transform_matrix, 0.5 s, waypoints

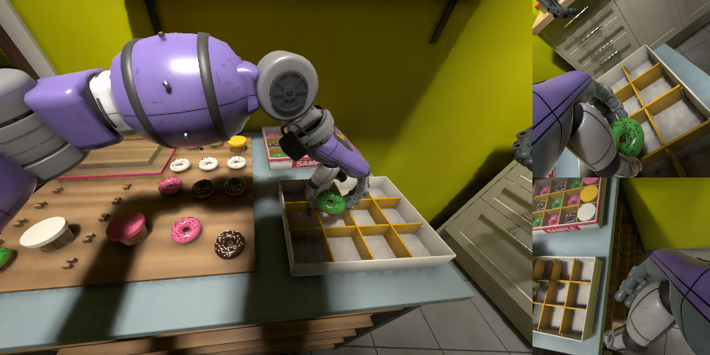R 411 -440 181, -41 68 -61, 81 -3 -59, 39, tips 15 20 124, 21 74 125, 4 74 125, -12 75 122. L 438 -144 73, 0 1 -100, 0 100 1, 50, tips 15 -14 125, 23 -79 125, 6 -79 125, -10 -42 60. Base. Camera 221 -6 323, 76 -5 -65, -7 -100 0
right matrix: 0.418 0.810 -0.412 0.411 0.735 -0.035 0.677 -0.440 0.534 -0.586 -0.609 0.181; gripper: 0.039; thumb: 0.015 0.020 0.124; index: 0.021 0.074 0.125; middle: 0.004 0.074 0.125; ring: -0.012 0.075 0.122
left matrix: -1.000 0.004 0.001 0.438 0.004 1.000 0.007 -0.144 -0.001 0.007 -1.000 0.073; gripper: 0.050; thumb: 0.015 -0.014 0.125; index: 0.023 -0.079 0.125; middle: 0.006 -0.079 0.125; ring: -0.010 -0.042 0.060
base: 0.000 0.000 0.000

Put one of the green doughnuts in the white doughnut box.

right matrix: 0.418 0.810 -0.412 0.411 0.734 -0.035 0.678 -0.440 0.535 -0.586 -0.609 0.181; thumb: 0.015 0.020 0.125
left matrix: -1.000 0.004 0.003 0.434 0.004 1.000 0.003 -0.158 -0.003 0.003 -1.000 0.064; gripper: 0.035; thumb: 0.015 -0.019 0.125; middle: 0.006 -0.075 0.125; ring: -0.010 -0.041 0.059
